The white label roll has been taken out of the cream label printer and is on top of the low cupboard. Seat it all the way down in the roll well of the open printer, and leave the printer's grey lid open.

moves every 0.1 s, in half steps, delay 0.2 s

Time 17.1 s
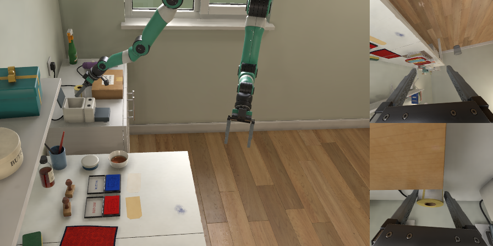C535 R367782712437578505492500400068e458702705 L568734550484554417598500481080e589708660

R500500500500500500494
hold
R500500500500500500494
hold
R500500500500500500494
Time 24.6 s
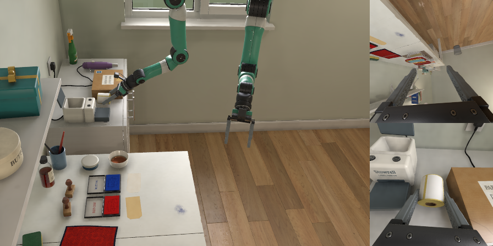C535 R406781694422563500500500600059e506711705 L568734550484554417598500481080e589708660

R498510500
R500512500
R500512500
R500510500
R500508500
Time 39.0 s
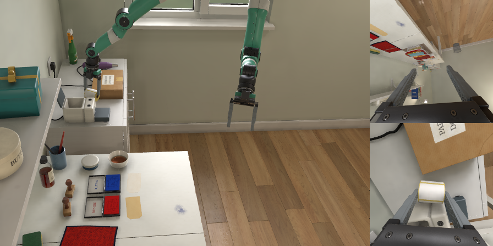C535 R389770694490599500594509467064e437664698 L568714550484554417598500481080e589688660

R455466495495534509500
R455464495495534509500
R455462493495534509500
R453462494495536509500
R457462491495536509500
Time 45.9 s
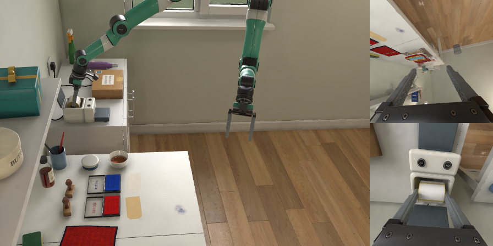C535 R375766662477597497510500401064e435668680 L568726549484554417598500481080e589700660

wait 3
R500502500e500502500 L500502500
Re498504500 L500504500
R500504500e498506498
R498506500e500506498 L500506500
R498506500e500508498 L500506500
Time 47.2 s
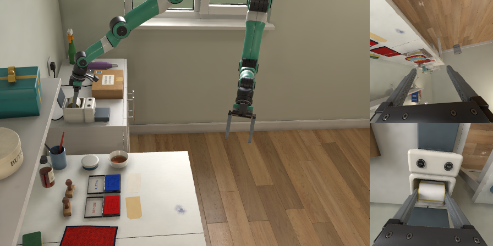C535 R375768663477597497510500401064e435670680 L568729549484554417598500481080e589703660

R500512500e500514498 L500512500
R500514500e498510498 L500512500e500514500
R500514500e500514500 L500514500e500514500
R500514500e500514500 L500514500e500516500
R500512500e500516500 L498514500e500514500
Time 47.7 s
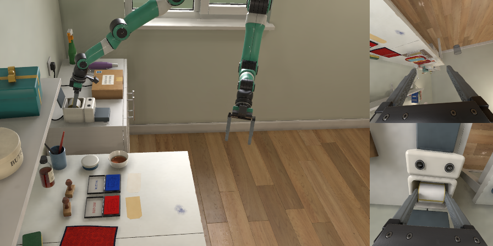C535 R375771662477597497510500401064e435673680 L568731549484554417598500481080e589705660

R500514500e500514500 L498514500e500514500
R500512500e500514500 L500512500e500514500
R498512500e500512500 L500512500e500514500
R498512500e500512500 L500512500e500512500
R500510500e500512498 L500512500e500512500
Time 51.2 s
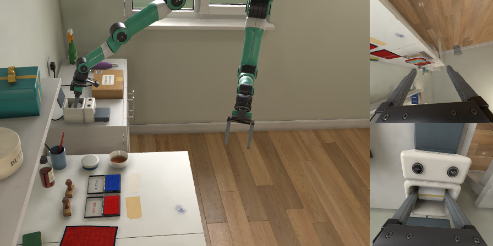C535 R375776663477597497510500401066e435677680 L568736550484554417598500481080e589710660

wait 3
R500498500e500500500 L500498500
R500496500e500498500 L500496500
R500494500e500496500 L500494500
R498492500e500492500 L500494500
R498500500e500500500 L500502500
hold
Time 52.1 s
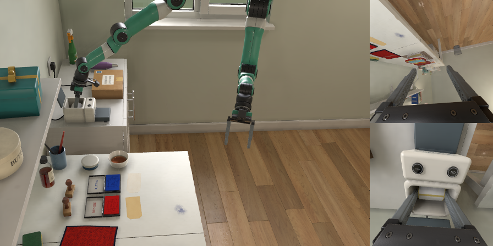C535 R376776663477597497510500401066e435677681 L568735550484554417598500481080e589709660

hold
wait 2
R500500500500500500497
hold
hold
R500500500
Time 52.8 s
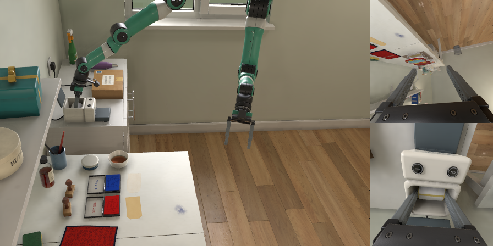C535 R376776663477597497510500401066e435677681 L568736550484554417598500481080e589710660

hold
hold
R500500500500500500495
hold
hold
R500500500500500500514
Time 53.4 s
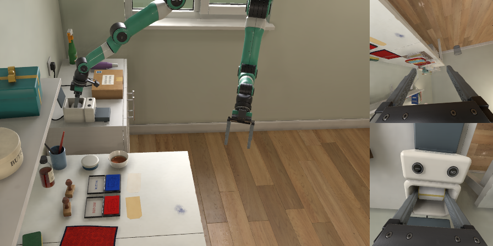C535 R376776663477597497510500401064e435677681 L568736550484554417598500481080e589710660

hold
hold
R500500500500500500497
hold
R500500500500500500496
hold
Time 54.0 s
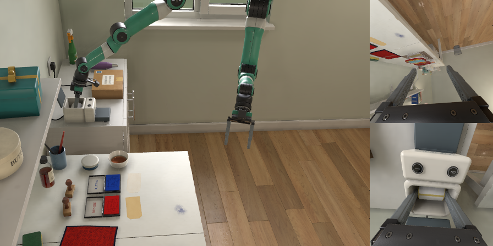C535 R376776663477597497510500401064e435677681 L568736550484554417598500481080e589710660

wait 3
L500498500
R500498500
Re502500500
L500498500
R500496500e504502502 L500496500
R500496500 L500496500
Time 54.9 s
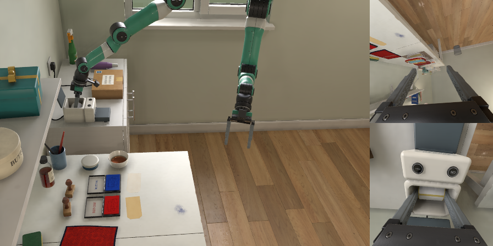C535 R376775663477597497510500401064e435677681 L568736550484554417598500481080e589709660

R500494500e500496500 L498494500
R500494500e500494500 L500494500
R500494500e500494500 L500494500
R500492500e500492500 L500492500
R500492500e500492500 L500492500
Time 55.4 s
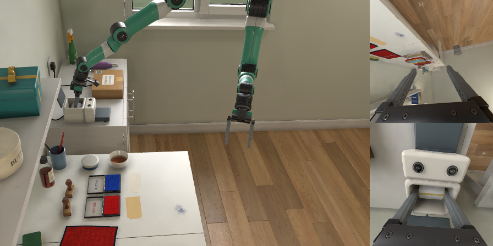C535 R376774663477597497510500401064e435676681 L568735550484554417598500481080e589708660

R500492500e500492500 L500492500
R500492500e500492500 L500492500
R500490500e500490500 L500490500
R500490500e500490500 L500490500
R500488500e500488500 L500488500
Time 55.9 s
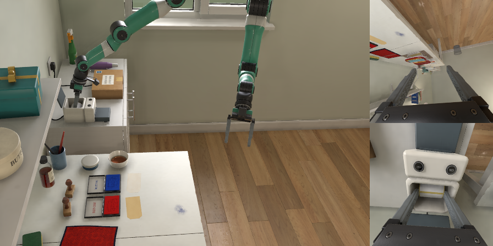C535 R376773663477597497510500401064e435674681 L568733550484554417598500481080e589707660

R500488500e500488500 L500488500
R500488500e500488500 L500488500
R500488500e500488500 L500488500
R500488500e500488500 L500488500
R500488500e500488500 L500488500
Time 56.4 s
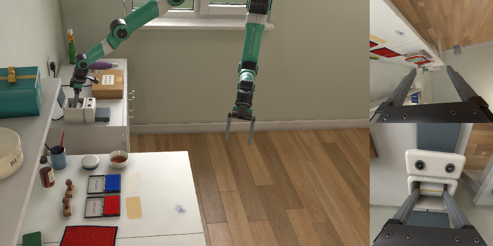C535 R376771663477597497510500401064e435673681 L568731550484554417598500481080e589705660

R500486500e500486500 L500486500
R500486500e500486500 L500486500
R500486500e500486500 L500486500
R500486500e500486500 L500486500
R500486500e500486500 L500486500
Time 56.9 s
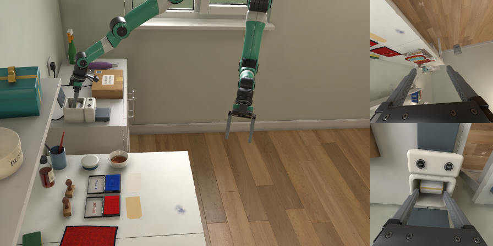C535 R376768663477597497510500401064e435669681 L568728550484554417598500481080e589701660

R500486500e500486500 L500486500
R500486500e500486500 L500486500
R500486500e500486500 L500486500
R500484500e500484500 L500484500
R500484500e500484500 L500484500
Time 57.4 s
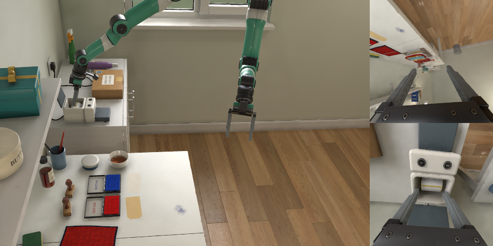C535 R376765663477597497510500401064e435667681 L568725550484554417598500481080e589699660

R500484500e500484500 L500484500
R500486500e500486500 L500486500
R500486500e500486500 L500486500
R500486500e500486500 L500486500
R500486500e500486500 L500486500
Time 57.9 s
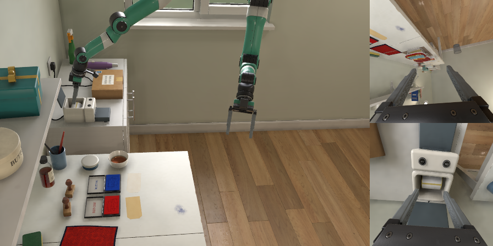C535 R376762663477597497510500401064e435663681 L568722550484554417598500481080e589696660

R500486500e500486500 L500486500
R500488500e500488500 L500488500
R500488500e500488500 L500488500
R500488500e500488500 L500488500
R500488500e500488500 L500486500
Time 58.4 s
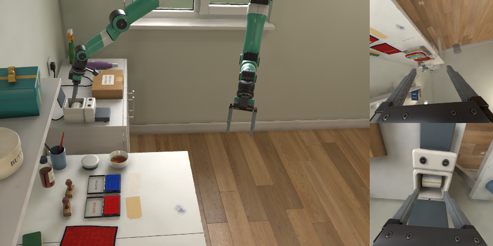C535 R376759663477597497510500401064e435661681 L568719550484554417598500481080e589693660

R500488500e500488500 L500488500
R500488500e500488500 L500488500
R500488500e500488500 L500490500
R500488500e500490500 L500490500
R500490500e500490500 L500490500
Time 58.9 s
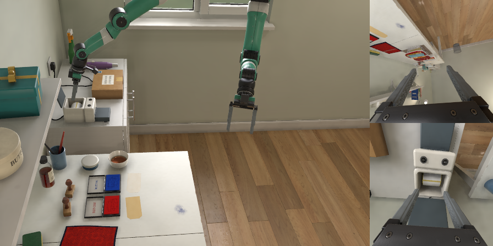C535 R376757663477597497510500401064e435658681 L568717550484554417598500481080e589691660

R500492500e500490500 L500490500
R500492500e500492500 L500490500
R500492500e500492500 L500492500
R500492500e500492500 L500492500
R500494500e500494500 L500494500
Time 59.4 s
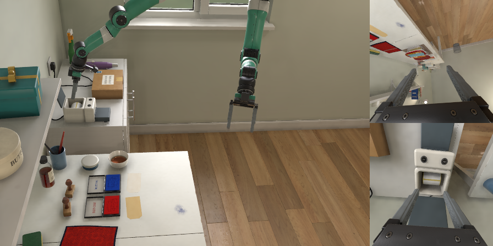C535 R376755663477597497510500401064e435657681 L568715550484554417598500481080e589689660

R500494500e500494500 L500494500
R500494500e500494500
Re500494500 L500496500
R500496500 L500496500
Re500498500
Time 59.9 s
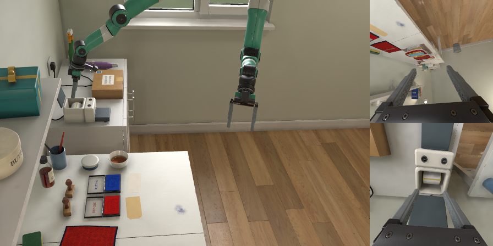C535 R376754663477597497510500401064e435655681 L568714550484554417598500481080e589687660

hold
hold
hold
hold
R498498502500500500515
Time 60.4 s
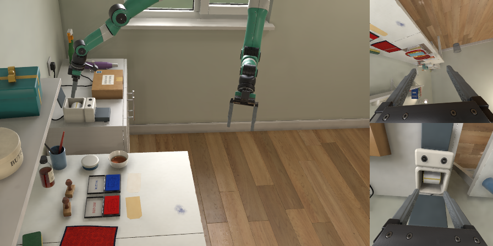C535 R376753663477597497510500401064e435655681 L568713550484554417598500481080e589687660

R498496502500498500500
R497496504
R495498507
R491500509498498502500
R485500510497496506500
R479502513495494511500
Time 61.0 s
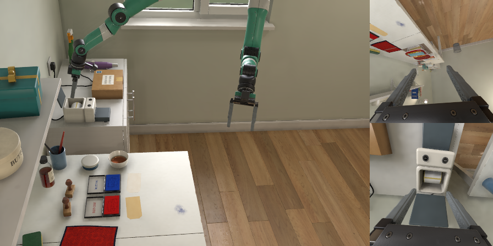C535 R375753664477597497511500401079e434655681 L568713550484554417598500481080e589687660

R473504513496492515500
R476506515496494515500
R485506510497496510500
R493504505499498506500
hold
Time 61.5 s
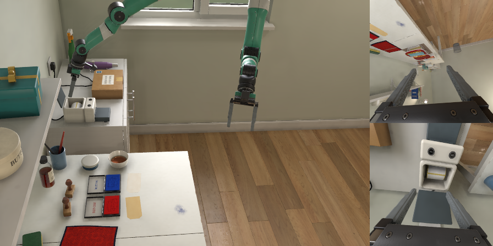C535 R371754666469595493516498401079e433653684 L568713550484554417598500481080e589687660

hold
hold
B500501500
B498507500
B494519500
B489534500
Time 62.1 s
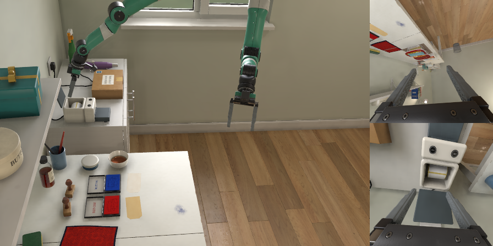C535 R371754666468594493516498401079e434653684 L568713550484554417598500481080e590687660

B485546500
B482554500
B481558500
B481559500
R500500500 B482556500
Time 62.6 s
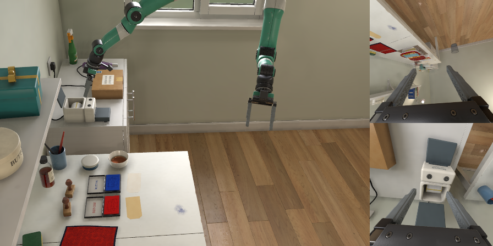C535 R392754669468594493516498401079e452653686 L590713552484554417598500481080e608687662

B484548500
B487537500
B492524500
B497510500
hold
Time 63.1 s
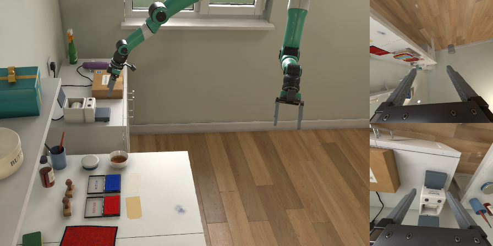C535 R420754673468594493516498401079e482653690 L618713556484554417598500481080e639687666

hold
hold
hold
hold
hold
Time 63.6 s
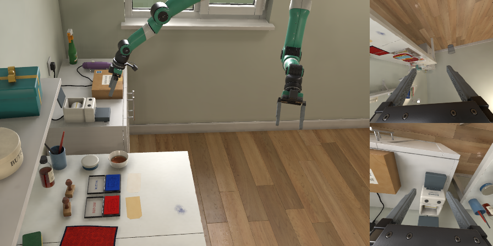C535 R420754672468594493516498401079e482653690 L617713556484554417598500481080e639687666

hold
hold
hold
hold
hold
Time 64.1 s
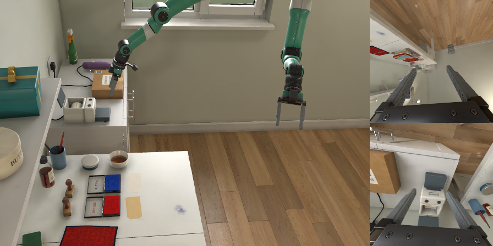C535 R420754672468594493516498401079e482653690 L617713556484554417598500481080e639687666

done
